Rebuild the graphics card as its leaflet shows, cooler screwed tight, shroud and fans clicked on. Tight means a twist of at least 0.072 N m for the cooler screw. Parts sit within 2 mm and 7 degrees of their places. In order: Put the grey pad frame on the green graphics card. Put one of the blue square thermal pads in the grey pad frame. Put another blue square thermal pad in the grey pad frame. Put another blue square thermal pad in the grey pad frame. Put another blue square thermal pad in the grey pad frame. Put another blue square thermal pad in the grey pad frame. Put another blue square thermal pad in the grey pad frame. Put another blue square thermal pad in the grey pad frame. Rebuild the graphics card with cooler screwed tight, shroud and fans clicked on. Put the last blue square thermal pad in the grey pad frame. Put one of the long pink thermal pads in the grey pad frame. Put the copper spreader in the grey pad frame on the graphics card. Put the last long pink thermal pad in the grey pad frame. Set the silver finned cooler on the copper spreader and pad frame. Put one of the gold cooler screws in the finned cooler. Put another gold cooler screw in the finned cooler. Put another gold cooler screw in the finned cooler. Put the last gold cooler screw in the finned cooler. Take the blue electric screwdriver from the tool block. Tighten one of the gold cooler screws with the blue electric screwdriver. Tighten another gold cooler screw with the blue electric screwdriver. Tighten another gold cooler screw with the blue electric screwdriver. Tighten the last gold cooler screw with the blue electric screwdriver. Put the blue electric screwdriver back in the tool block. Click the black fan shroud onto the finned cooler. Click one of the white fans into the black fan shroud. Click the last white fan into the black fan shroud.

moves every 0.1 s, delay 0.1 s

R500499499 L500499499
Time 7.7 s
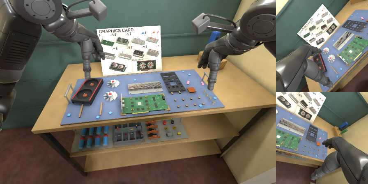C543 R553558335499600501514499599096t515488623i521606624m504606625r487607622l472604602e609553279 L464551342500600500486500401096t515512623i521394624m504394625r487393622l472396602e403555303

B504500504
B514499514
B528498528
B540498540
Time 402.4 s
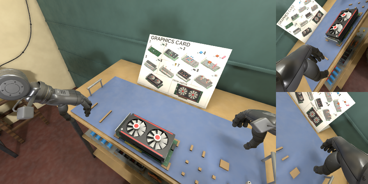C543 R584597305499600501514499599063t515508625i521585626m504586626r488586622l473588609e637548222 L443597324499600500415500447038t515480624i521427625m504426626r488426622l473424609e367547257

hold
hold
hold
hold
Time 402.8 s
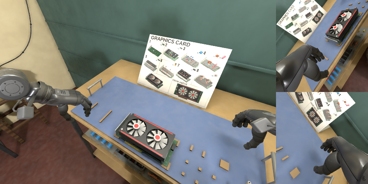C543 R584597305499600501514499599063t515508625i521585626m504586626r488586622l473588609e637548222 L443597324499600500415500447038t515480624i521427625m504426626r488426622l473424609e367547257

hold
hold
hold
hold
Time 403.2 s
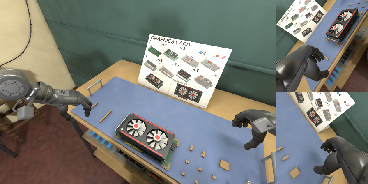C543 R584597305499600501514499599063t515508625i521585626m504586626r488586622l473588609e637548222 L443597324499600500415500447038t515480624i521427625m504426626r488426622l473424609e367547257

done
